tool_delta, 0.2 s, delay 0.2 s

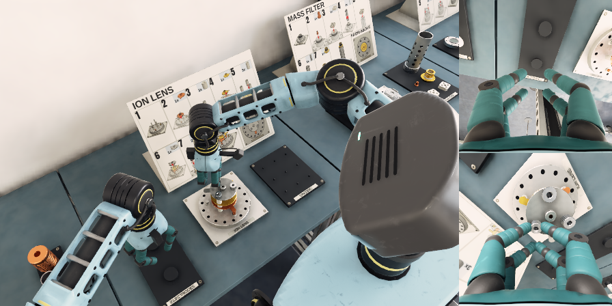R -81 778 550, 0 100 0, -9 0 -100, 11, tips 18 -13 130, 19 14 130, -19 5 130, -19 -5 130. L -197 728 326, 0 100 0, 67 0 74, 25, tips 19 21 131, 19 -21 131, -19 -20 131, -19 20 131. Base. Camera 892, -3 77 63, 100 4 0

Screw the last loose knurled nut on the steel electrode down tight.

R500497499500500519489t500524486i500464477m500467474r500533474 L500500500500500500499t500500500i500500500m500500500r500500500 B500500500
